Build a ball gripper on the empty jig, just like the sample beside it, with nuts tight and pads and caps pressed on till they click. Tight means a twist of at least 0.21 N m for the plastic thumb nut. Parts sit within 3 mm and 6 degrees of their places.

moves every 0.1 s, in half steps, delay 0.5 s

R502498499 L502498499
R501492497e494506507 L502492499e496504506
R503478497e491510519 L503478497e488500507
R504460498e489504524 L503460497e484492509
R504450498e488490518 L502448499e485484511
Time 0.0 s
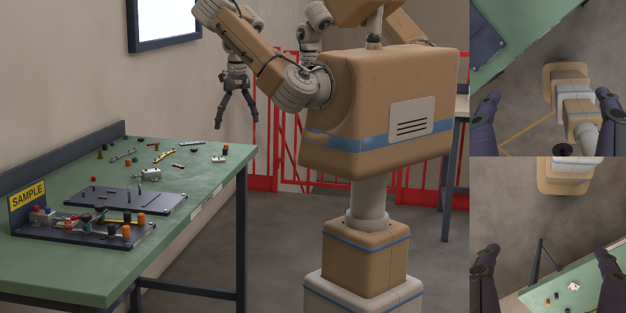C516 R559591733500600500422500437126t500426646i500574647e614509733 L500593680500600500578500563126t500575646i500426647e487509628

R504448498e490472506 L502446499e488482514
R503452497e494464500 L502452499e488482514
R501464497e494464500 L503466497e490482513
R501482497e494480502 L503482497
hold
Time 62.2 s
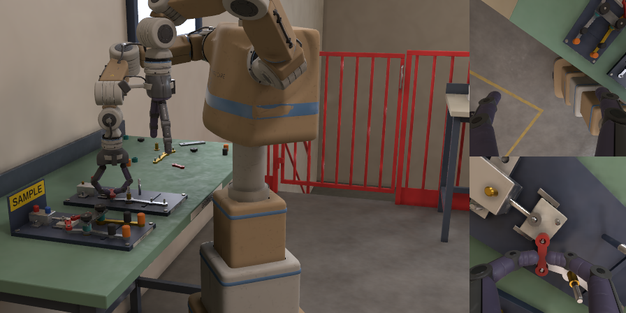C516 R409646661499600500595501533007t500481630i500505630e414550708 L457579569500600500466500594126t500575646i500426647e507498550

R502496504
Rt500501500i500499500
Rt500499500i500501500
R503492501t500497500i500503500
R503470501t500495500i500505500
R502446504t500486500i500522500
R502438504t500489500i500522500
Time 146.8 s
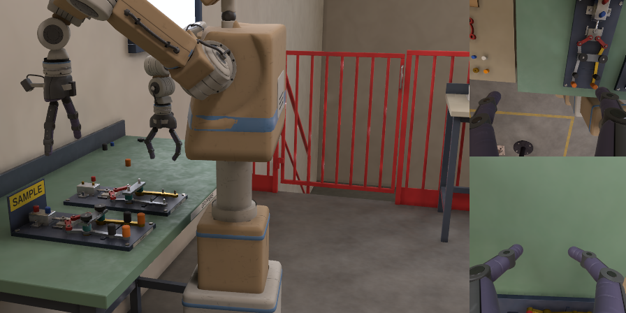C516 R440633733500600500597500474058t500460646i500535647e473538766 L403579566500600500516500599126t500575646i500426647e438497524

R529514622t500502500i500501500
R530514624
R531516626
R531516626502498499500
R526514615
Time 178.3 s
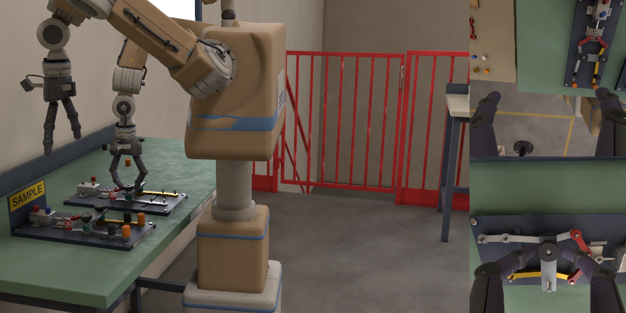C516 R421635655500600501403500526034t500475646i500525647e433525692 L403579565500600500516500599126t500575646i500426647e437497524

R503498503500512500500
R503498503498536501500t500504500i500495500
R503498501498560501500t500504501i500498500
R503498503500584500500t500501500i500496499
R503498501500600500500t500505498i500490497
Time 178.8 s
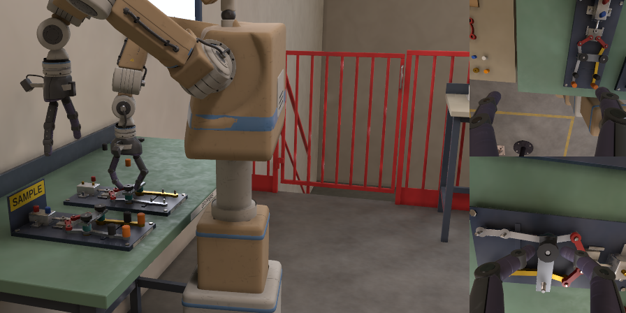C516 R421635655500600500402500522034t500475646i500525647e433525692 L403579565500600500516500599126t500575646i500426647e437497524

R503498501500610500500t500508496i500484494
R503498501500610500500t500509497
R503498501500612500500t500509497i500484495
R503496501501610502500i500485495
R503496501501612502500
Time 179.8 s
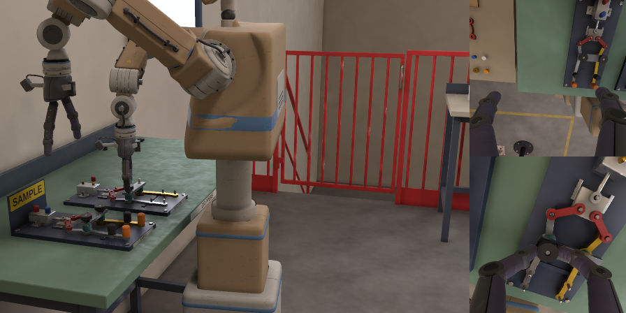C516 R421635655500600500512500599024t500479645i500520646e431536699 L403579565500600500516500599126t500575646i500426647e437497524

R503498501500612500500e501510502
R503496501500612500500
R503496501501612502500e501496497
R503496501501610502500
R503496501500610500500e499498498
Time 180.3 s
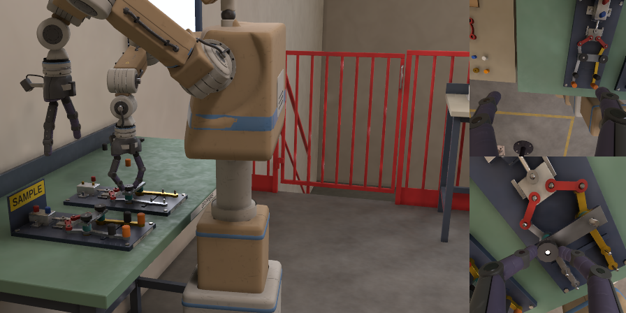C516 R421635655500600500589500546024t500479646i500520646e431542701 L403579565500600500516500599126t500575646i500426647e437497524

R503496503498612501500e498496501
R503496503500610500500e499494498
R503496501500612500500e502498499
R503496501500612500500
R503496503498610501500e498500501
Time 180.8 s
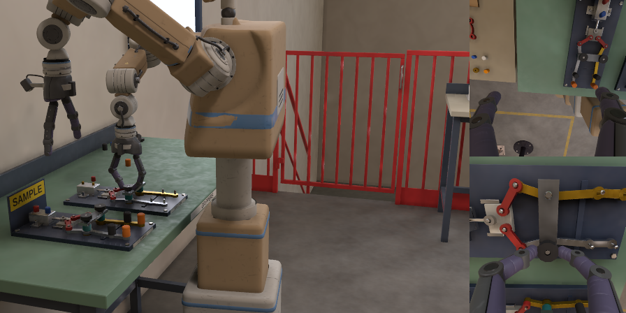C516 R421635655500600500592501461024t500479646i500520646e431542701 L403579565500600500516500599126t500575646i500426647e437496524

R503496503498612501500
R503496503500610500500e499496498
R503496501500610500500e500496496
R503496501500610500500e501492497
R503496503500612500500
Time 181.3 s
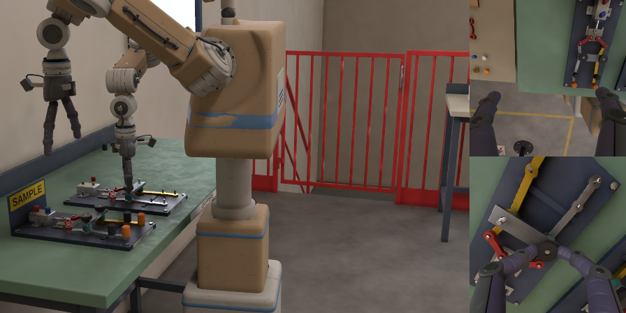C516 R421636655500600500508500400024t500479646i500520646e431543701 L403579565500600500516500599126t500575646i500426647e437496524

R503496503500606500500
R503496503500568500500
R504496500498528501500
hold
R504496500500500500500t500508497i500488496
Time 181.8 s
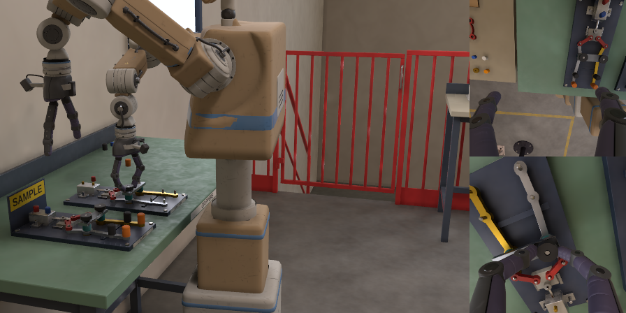C516 R421636655500600500422500438024t500479646i500520646e431543701 L403579565500600500516500599126t500575646i500426647e437497524

Rt500507498i500490497
Rt500508497i500488496
Rt500506498i500490497
R503496501500496500500t500502499i500496499
R503496501500488500500t500499500i500501500
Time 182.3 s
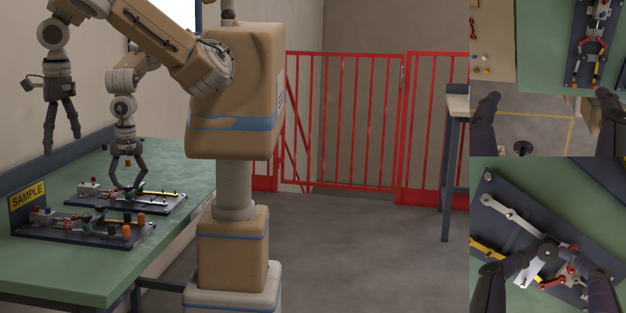C516 R421636655500600500404500473024t500479646i500520646e432545702 L403579565500600500516500599126t500575646i500426647e437496524

R503496501500462500500t500497500i500503500e500486494
R503496503500436500500t500497500i500503500
R503498503500412500500
R503498503500398500500i500502500
R501496502498392501500e500474494
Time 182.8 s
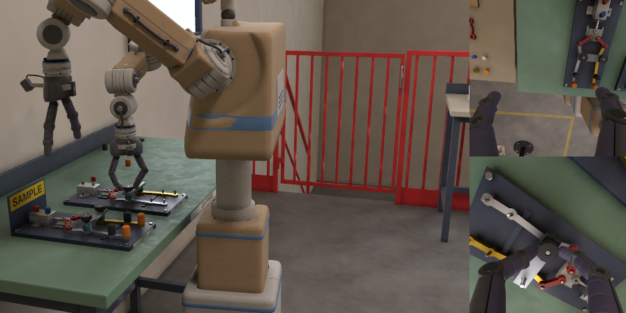C516 R421636655500600500405500470026t500478646i500521647e432545702 L403579565500600500516500599126t500575646i500426647e437497524

R501496502500390500500t500499500
R503498503500390500500
R505498502500390500500
R503498503500390500500e502474488
R501498502500392500500
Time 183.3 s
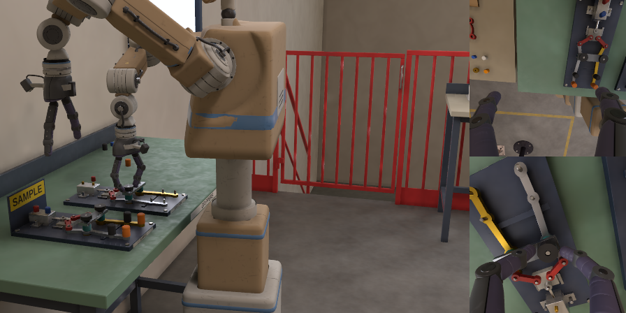C516 R421635655500600500452500412033t500476646i500525647e431539700 L403579565500600500516500599126t500575646i500426647e437496524

R501496502500390500500
R503496501500388500500e504474483
R503498501500390500500e503482486
R503498501500390500500
R503496501500392500500e500498500
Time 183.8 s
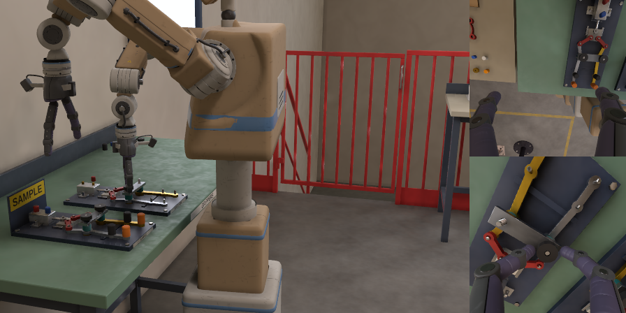C516 R421636655500600500536500407034t500475646i500525647e432534698 L403579565500600500516500599126t500575646i500426647e437497524

R503496503500390500500
R503498503500390500500e499508503
R501498502500390500500
R503498501500390500500e499504503
R503496501500388500500e499504503
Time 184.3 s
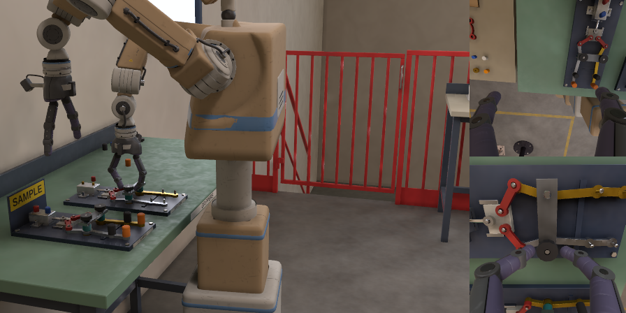C516 R421635655500600500599500487034t500475646i500525647e432529695 L403579565500600500516500599126t500575646i500426647e437497524

R503498503500388500500e499504503
R501498502500392500500e499502503
R503498501500392500500
R503498501500390500500e499502503
R503496501498388501500
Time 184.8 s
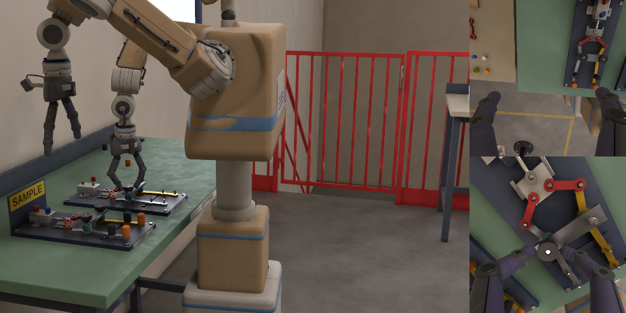C516 R421635655500600500574500568034t500475646i500525647e432529695 L403579565500600500516500599126t500575646i500426647e437497524

R503498503500388500500e499506503
R503498503500392500500
R503498503500390500500e499504503
R501496502500388500500
R503498501500398500500
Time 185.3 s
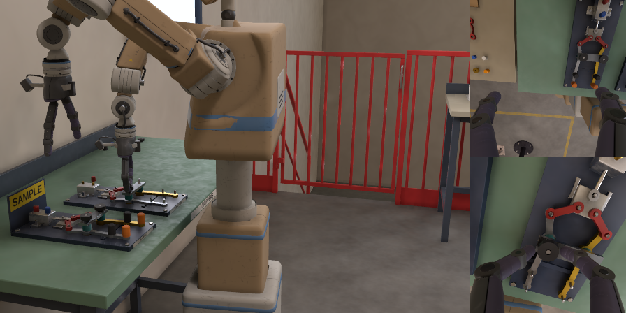C516 R421635655500600500476500597034t500475646i500525647e432529695 L403579565500600500516500599126t500575646i500426647e437497524

R503498501500432500500
hold
hold
hold
R501498502498504501500t500504501i500494500
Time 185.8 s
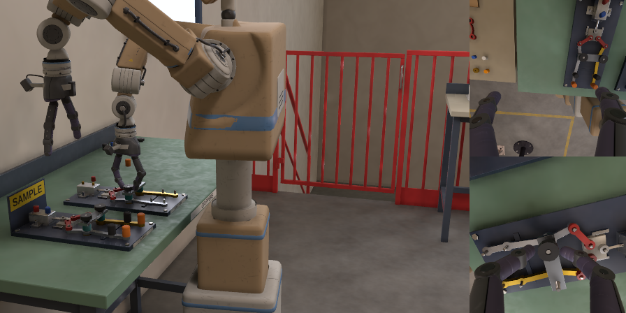C516 R421635655500600500407500537034t500475646i500525647e433528694 L403579565500600500516500599126t500575646i500426647e437497524

R501498502500512500500
R503498501500534500500t500505500
R503496501500560500500t500506500i500499500
R503498503500584500500t500510497i500485495
R503498503500600500500t500518492i500472487
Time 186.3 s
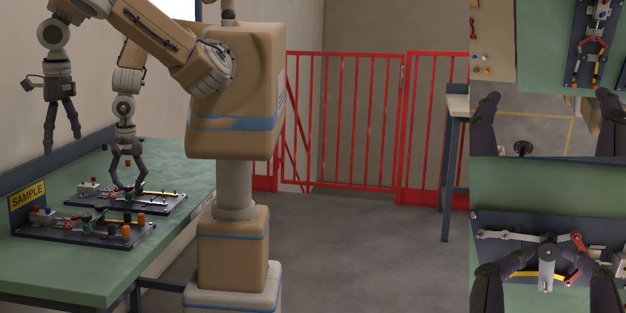C516 R421635655500600500403500525034t500475646i500525647e433527693 L403579565500600500516500599126t500575646i500426647e437497524

R503498503501606502500t500525488i500462480
R503498503501606502500t500524488
R503496503500604500500t500524489
R503496503500604500500
R505496502500604500500
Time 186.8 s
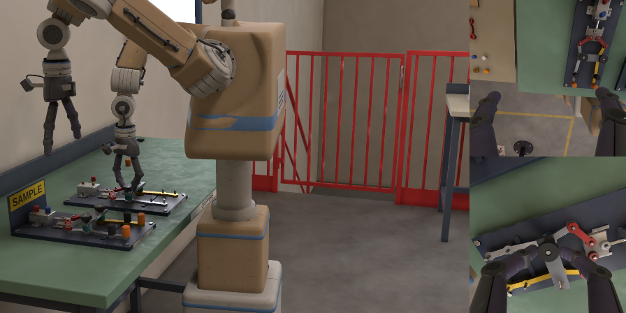C516 R421635655500600500426500567025t500480647i500521647e432530695 L403579565500600500516500599126t500575646i500426647e437497524

R505496502500606500500
R503496503500606500500
R504496500501606502500
R504496500501604502500
R504496500500604500500e499508498
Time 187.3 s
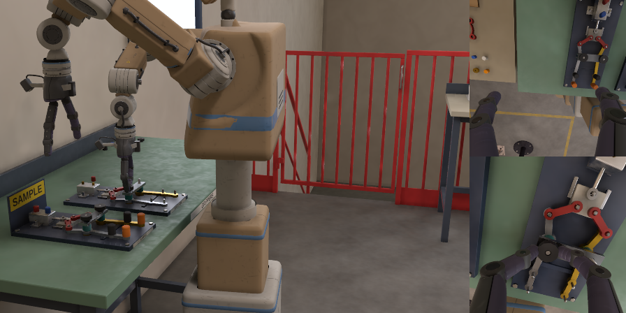C516 R421636655500600500519500598023t500480646i500520646e431537700 L403579565500600500516500599126t500575646i500426647e437496524

R504496500500608500500e501496497
R504496500500608500500
R504496500498606501500e501496502
R504496500498604501500
R504496500500606500500e500492496
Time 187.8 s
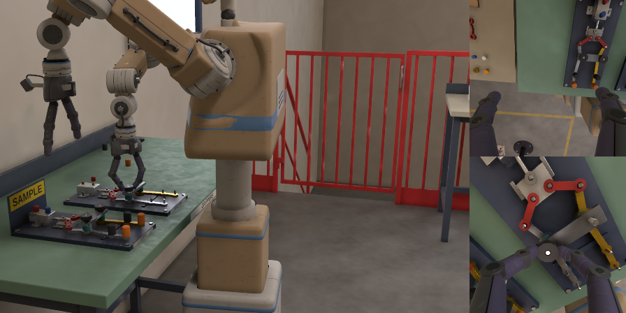C516 R421636655500600500590500544023t500480646i500520646e431543701 L403579565500600500516500599126t500575646i500426647e438497524

R504496500500606500500
R504494500500592500500e498500496
R503496501498580501500e501494502
R503496501498570501500
R503494501500568500500e498500496
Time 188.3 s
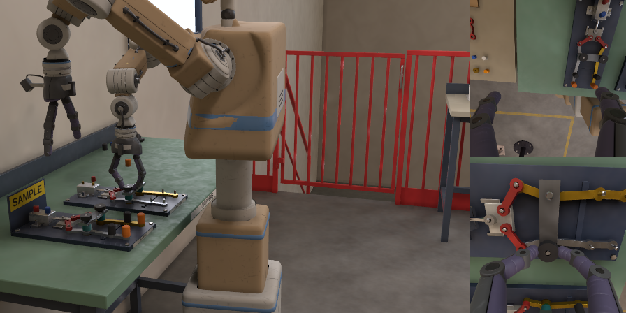C516 R421636655500600500588500453023t500480646i500519646e431542701 L403579565500600500516500599126t500575646i500426647e437496524

R503496501500568500500e498500494
R503496501500568500500
R502494499498570501500e500502500
R500496500498570501500e499494498
R498496501500570500500
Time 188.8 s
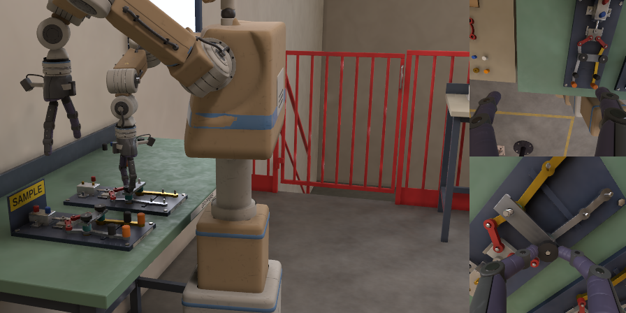C516 R421636655500600500536500407023t500480646i500520646e431542701 L403579565500600500516500599126t500575646i500426647e437497524

R499496503500566500500
R501496502500552500500
R503496501501536502500e502498499
R503496501501526502500
R503496501498524501500e500486500
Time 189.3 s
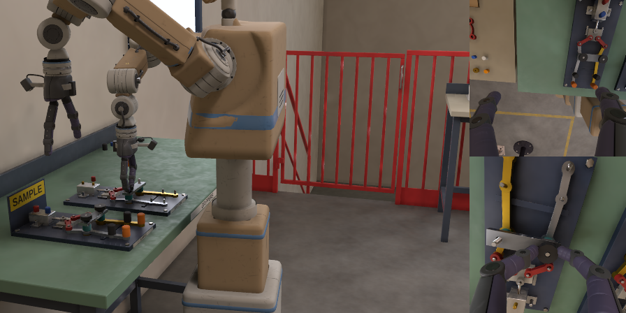C516 R421636655500600500477500403022t500480646i500519646e431542701 L403579565500600500516500599126t500575646i500426647e437497524

R503496501500496500500e501502502
Re500504496 L503494503
hold
hold
hold
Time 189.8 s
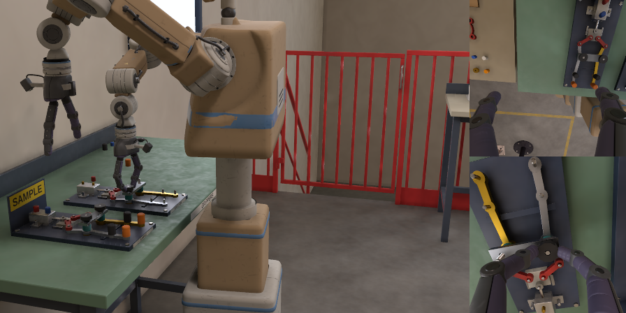C516 R421636655500600500449500414022t500480646i500519646e431543701 L403579565500600500516500599126t500575646i500426647e437496524

Rt500519492i500472487
R503494501t500507498i500490497
Rt500499500i500501500
R503494501t500497500i500503500
R503492503t500496500i500505500
